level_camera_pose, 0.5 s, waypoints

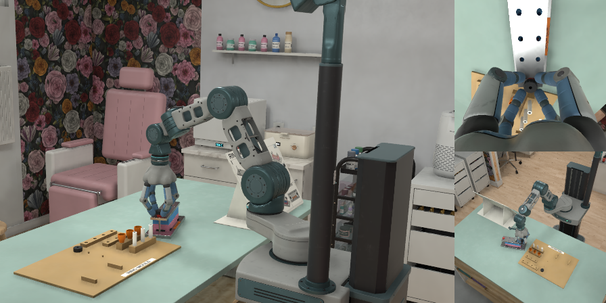R -212 580 1845, 0 100 0, 58 0 -81, 33, tips 0 -26 158, 25 0 157, 0 26 157, -25 0 157. Base. Camera 1522, 1 20 98, 100 -3 0
R447645711500600500558500419033t500500500i500500500m500500500r500500500 B500500500

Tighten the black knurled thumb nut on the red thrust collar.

R447645711500600500558500419023t500506500i496500500m500496500r505500501
